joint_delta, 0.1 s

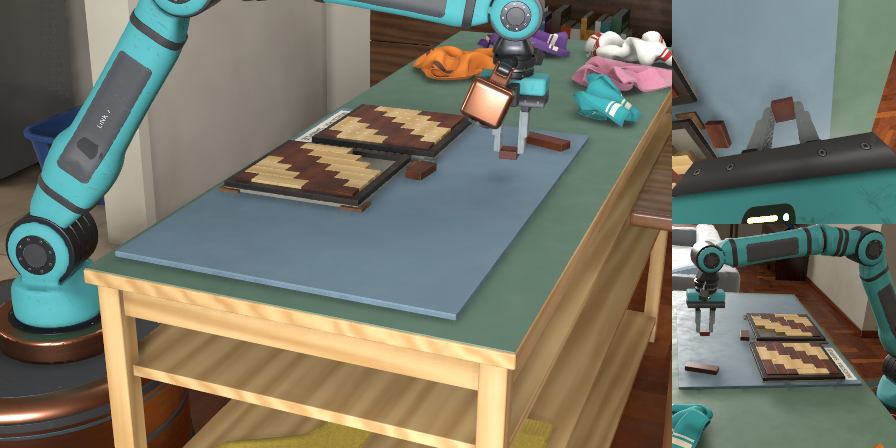R joints 2 27 72 0 81 98, 921 -31 63, 0 0 -100, 99 -17 0, 29. Camera 938 -1744 612, -17 91 -38, 98 18 -1

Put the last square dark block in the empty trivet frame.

R497433591500476513471
